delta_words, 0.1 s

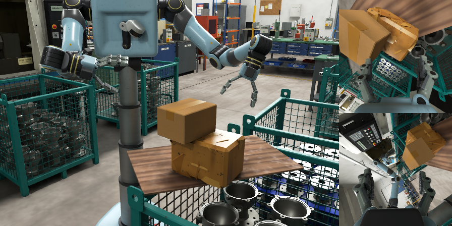R -159 208 1031, 93 31 21, -37 87 33, 104. L 263 328 1165, -37 93 -8, 91 34 -23, 104. Camera 1489, 0 31 95, 100 0 0

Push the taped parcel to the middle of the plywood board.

R right 0 tipaway 0 L right 11 down 10 near 26 tipnear 5 cw 18 tipright 9
